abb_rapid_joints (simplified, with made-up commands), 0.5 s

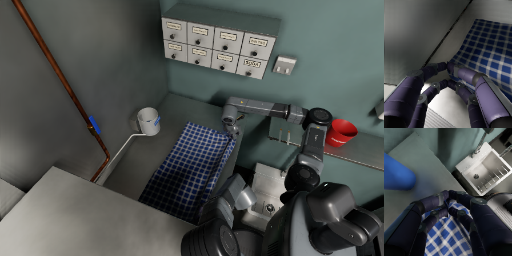R joints 79 105 -84 109 -107 97 41, 380 -608 66, -19 -32 -93, -79 61 -5, 0, tips 22 -5 177, 22 8 178, -22 9 177, -22 -10 176. L joints 130 -9 -119 116 -89 83 50, 406 -28 70, 59 39 -71, 45 -89 -12, 0, tips 22 7 177, 22 -11 178, -22 -6 176, -22 6 176. Torso joints 643. Camera 364 235 1078, 22 -60 -77, -93 -36 1
T_ROB_R: MoveAbsJ [79.5,104.9,-83.9,108.7,-107.0,97.5,41.5], v10, fine, tool0;
T_ROB_R: g_MoveTo 0.0;
T_ROB_R: Set_thumb [22.2,-4.7,176.7];
T_ROB_R: Set_index [22.1,7.6,177.9];
T_ROB_R: Set_middle [-22.1,9.3,176.6];
T_ROB_R: Set_ring [-22.1,-9.6,176.5];
T_ROB_L: MoveAbsJ [129.9,-9.0,-118.6,116.2,-89.3,83.3,49.7], v10, fine, tool0;
T_ROB_L: g_MoveTo 0.0;
T_ROB_L: Set_thumb [22.3,7.2,177.2];
T_ROB_L: Set_index [22.1,-11.1,177.5];
T_ROB_L: Set_middle [-22.1,-6.3,175.9];
T_ROB_L: Set_ring [-22.1,6.3,176.0];
Set_torso [643.2];

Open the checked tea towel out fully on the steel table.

T_ROB_R: MoveAbsJ [79.5,104.9,-83.8,108.6,-107.1,97.6,41.4], v10, fine, tool0;
T_ROB_R: g_MoveTo 0.1;
T_ROB_R: Set_thumb [22.2,21.9,161.0];
T_ROB_R: Set_index [22.1,-32.4,153.0];
T_ROB_R: Set_middle [-22.1,-27.0,155.4];
T_ROB_R: Set_ring [-22.1,26.6,154.7];
T_ROB_L: MoveAbsJ [136.0,-9.2,-124.0,116.9,-86.2,69.8,36.2], v60, fine, tool0;
T_ROB_L: Set_thumb [22.1,-21.3,161.3];
T_ROB_L: Set_index [22.1,28.8,153.6];
T_ROB_L: Set_middle [-22.1,28.0,154.4];
T_ROB_L: Set_ring [-22.1,-28.0,154.4];
Set_torso [642.3];
